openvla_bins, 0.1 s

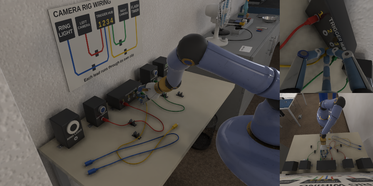R 2 21 1153, -59 30 75, 26 -81 52, 9, tips 0 -13 145, 8 4 143, -12 8 145. Base. Camera 1456, -5 -84 -54

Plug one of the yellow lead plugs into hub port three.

128 128 128 128 128 128 0 128 128 128 128 128 128 128 128 128 128 128 128
